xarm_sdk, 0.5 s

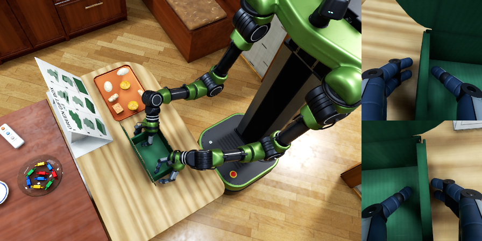R 644 -174 32, 48 0 -88, 1 -100 0, 33, tips 0 -25 145, 12 23 146, -12 28 146. L 654 31 42, 76 1 -65, 2 -100 1, 31, tips 0 25 145, 12 -23 147, -12 -24 147. Base. Camera 846 356 1319, -29 -36 -88, -85 53 7
right.set_servo_cartesian([643.9, -174.3, 32.2, 179.8, -28.8, 0.5])
right.set_gripper_position(224)
right.move_thumb(0.0, -24.7, 145.2)
right.move_index(11.5, 23.5, 146.4)
right.move_middle(-11.5, 27.8, 146.4)
left.set_servo_cartesian([654.0, 30.7, 42.3, 179.3, -49.8, 1.6])
left.set_gripper_position(210)
left.move_thumb(0.0, 24.8, 145.3)
left.move_index(11.5, -23.4, 146.6)
left.move_middle(-11.5, -23.7, 146.8)
base.move(0.0, 0.0, 0.0)

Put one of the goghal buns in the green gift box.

right.set_servo_cartesian([636.7, -176.2, 58.3, 180.2, -34.0, 0.1])
right.set_gripper_position(219)
right.move_thumb(0.0, -25.1, 145.3)
right.move_index(11.5, 24.3, 146.7)
right.move_middle(-11.5, 24.8, 146.8)
left.set_servo_cartesian([645.0, 31.3, 67.7, 180.1, -47.9, 0.5])
left.set_gripper_position(213)
left.move_thumb(0.0, 24.5, 145.5)
left.move_index(11.5, -24.0, 146.1)
left.move_middle(-11.5, -23.6, 146.8)
